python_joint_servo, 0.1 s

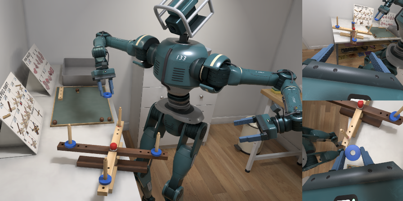R joints 82 88 -82 138 -78 64 -26, 316 -226 256, 14 46 -88, 96 -29 0, 46. L joints 89 136 -101 113 -24 77 -96, 209 426 302, 49 -79 -38, -85 -53 0, 110. Torso joints 462. Base. Camera 1080 637 796, -72 -54 -44, -64 76 10
right.servo_j([1.439, 1.541, -1.432, 2.413, -1.354, 1.124, -0.453])
right.gripper.move(0.046)
left.servo_j([1.556, 2.368, -1.756, 1.974, -0.424, 1.348, -1.683])
left.gripper.move(0.110)
torso.move(0.462)
base.move(0.000, 0.000, 0.000)

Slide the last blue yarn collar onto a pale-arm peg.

right.servo_j([1.460, 1.343, -1.455, 2.434, -1.433, 1.117, -0.307])
right.gripper.move(0.036)
left.servo_j([1.557, 2.367, -1.763, 1.972, -0.426, 1.346, -1.687])
torso.move(0.464)
